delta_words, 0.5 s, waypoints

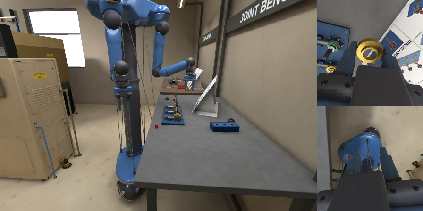R -198 276 794, 0 100 0, -94 0 -34, 38. L 262 261 1240, 1 100 1, 100 -1 -1, 50. Base. Camera 424, 0 31 95, 100 0 0

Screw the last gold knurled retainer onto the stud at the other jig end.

R right 0 L left 116 down 31 near 79 ccw 20 close 10 B500500500
